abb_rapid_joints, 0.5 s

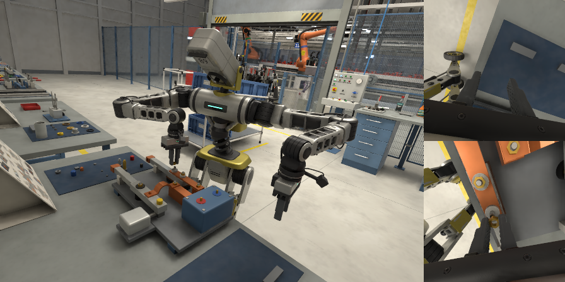R joints 78 34 -87 134 -100 94 -151, 279 -87 134, 0 0 -100, 94 -35 0, 16. L joints 118 79 -122 105 -86 85 -71, 389 414 167, 0 0 -100, 100 -9 0, 45. Torso joints 427. Base. Camera 1031 489 588, -83 -44 -34, -50 86 10
T_ROB_R: MoveAbsJ [78.0,34.3,-86.6,133.5,-99.7,94.5,-150.8], vmax, fine, tool0;
T_ROB_R: g_MoveTo 16.0;
T_ROB_L: MoveAbsJ [117.8,79.2,-121.5,104.6,-86.1,84.9,-71.5], vmax, fine, tool0;
T_ROB_L: g_MoveTo 45.5;
Set_torso [426.9];
Set_base [0.0,0.0,0.0];

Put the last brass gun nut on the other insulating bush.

T_ROB_R: MoveAbsJ [77.8,33.2,-87.0,133.5,-100.0,94.5,-151.2], vmax, fine, tool0;
T_ROB_R: g_MoveTo 0.0;
T_ROB_L: MoveAbsJ [117.8,79.2,-121.5,104.6,-86.0,84.8,-71.5], vmax, fine, tool0;
Set_base [0.1,0.0,0.0];
